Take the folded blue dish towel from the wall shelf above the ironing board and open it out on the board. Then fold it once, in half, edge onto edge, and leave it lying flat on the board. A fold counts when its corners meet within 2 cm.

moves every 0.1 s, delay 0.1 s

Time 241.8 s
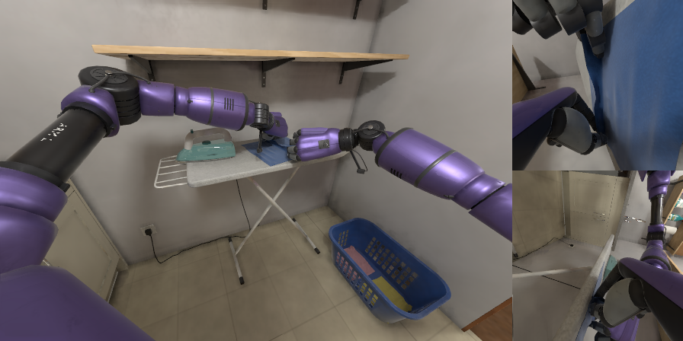C531 R546593445467543584407499464000t527569715i529594718m512579610r482575598l461573589e643571289 L515592495468555577407496464000t526433718i529409720m511423626r483430612l463431601e403516369

Lm500500494r500499495l501499496
Lt503466488m500500495r499499495l501499496
Lm500500495r499499495l500499496
Li506531487m500500495r499499495l500499496
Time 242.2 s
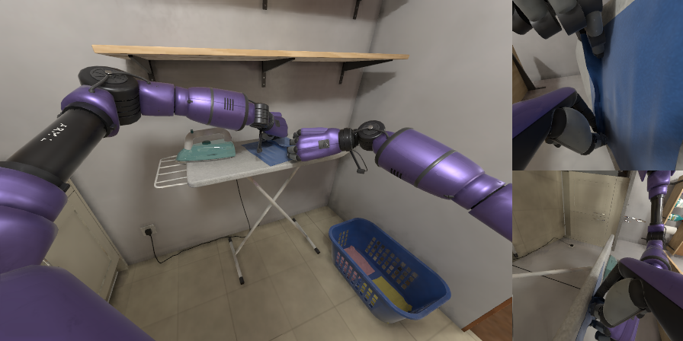C531 R546593445467543584407499464000t527569715i529594718m512579610r482575598l461573589e643571289 L515592495468555577407496464000t526435719i529411719m511424619r483429606l463430596e403516369

Lm500500495r500499495l500499496
Lm500499495l500499496
Lr500498497l500499497
Lm500498498l500499498
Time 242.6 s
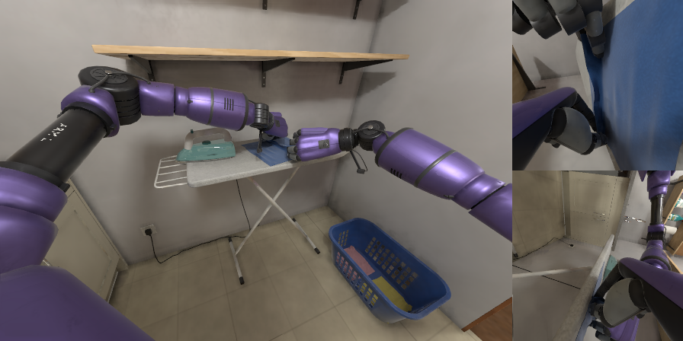C531 R546593445467543584407499464000t527569715i529594718m512579610r482575598l461573589e643571289 L515592495468555577407496464000t526434718i529410720m511424612r483428600l462428590e403516369

Lm500498499r499497499
Lr499497499
hold
hold
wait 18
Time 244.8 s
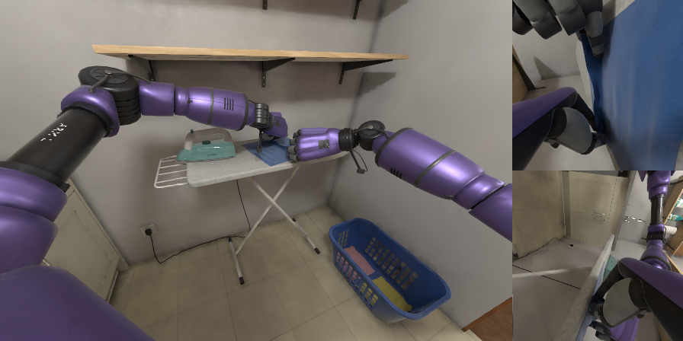C531 R546593445467543584407499464000t527569715i529594718m512579610r482575598l461573589e643571289 L515592495468555577407496464000t526433718i529409720m511421610r482425598l461427589e403516369

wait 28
R500500500 L500498500
R500497499 L501496500500500499500
R499492499 L502492500501500498500
R497485498 L502487499501500497500
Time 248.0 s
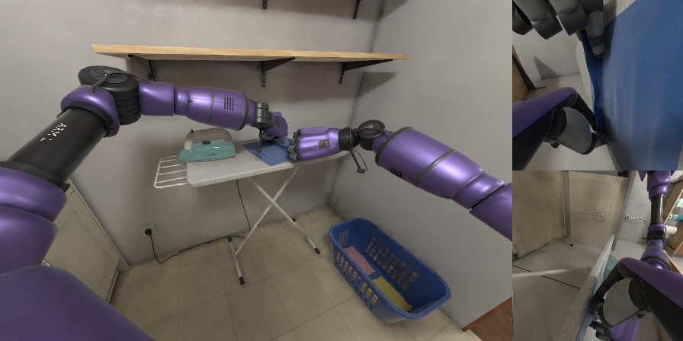C531 R546593445467544584407499464000t527569715i529594718m512579610r482575598l461573589e643570288 L515591495468556577407496464000t526433718i529409720m511421610r482425598l461427589e403516369

R496480497501500498500 L504483500501500496500
R497479497501500497500 L506481501501500496500
R498478498502500495500 L508480502502500495500e513504503
R499477498502500494500 L510478503503500494500
